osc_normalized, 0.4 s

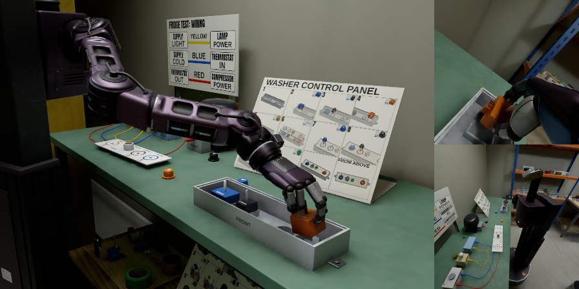R -9 -768 72, 3 -30 -95, -33 -90 28, 38, tips 12 14 104, 20 65 105, 5 64 105, -9 36 47, -18 35 43. Base. Camera -641 -969 380, 82 51 -26, 53 -85 0

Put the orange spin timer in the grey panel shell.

[0.030, -0.001, -0.014, 0.020, -0.031, 0.014, 0.42, 0.000, 0.000, 0.000, 0.000, 0.000, 0.000, 0.000, 0.000, 0.000, 0.000, 0.000, 0.000, 0.000, 0.000, 0.000, 0.000, 0.000, 0.000]
